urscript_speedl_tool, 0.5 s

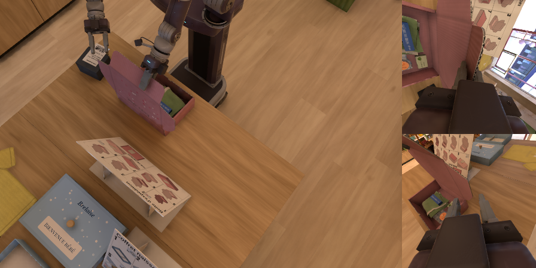R -384 1122 814, 10 42 -90, -99 0 -11, 45. L -172 1045 602, -44 71 -55, -45 -70 -56, 15. Base. Camera 1355, 3 93 37, 100 -4 0

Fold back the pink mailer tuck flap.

speedl(in_tool([0.000, 0.001, 0.000, 0.00, 0.00, 0.00]), a=5) # right
rq_move(133) # right
speedl(in_tool([0.000, 0.000, -0.001, -0.01, -0.01, 0.00]), a=5) # left
rq_move(233) # left
set_base([0.000, 0.000, 0.000])
